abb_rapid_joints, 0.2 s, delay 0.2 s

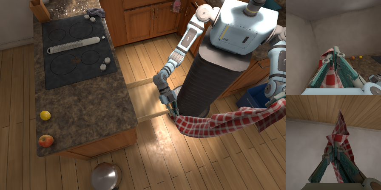R joints 40 10 74 56 -80 -53, 584 -120 1117, 47 70 -53, -83 55 -1, 2. L joints 73 10 94 52 -77 161, 581 111 1545, 75 -66 4, -64 -74 -18, 2. Torso joints 503. Camera 923 -159 1970, -39 -20 -90, -45 89 0
T_ROB_R: MoveAbsJ [39.9,10.4,74.2,56.5,-79.9,-53.3], vmax, fine, tool0;
T_ROB_R: g_MoveTo 2.2;
T_ROB_L: MoveAbsJ [72.5,9.6,93.7,52.0,-76.7,160.8], vmax, fine, tool0;
T_ROB_L: g_MoveTo 1.8;
Set_torso [502.6];

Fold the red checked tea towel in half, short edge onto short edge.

T_ROB_R: MoveAbsJ [39.7,16.4,77.6,59.9,-86.0,-52.1], vmax, fine, tool0;
T_ROB_R: g_MoveTo 0.0;
T_ROB_L: MoveAbsJ [60.7,23.2,97.5,72.0,-72.1,156.0], vmax, fine, tool0;
T_ROB_L: g_MoveTo 0.0;
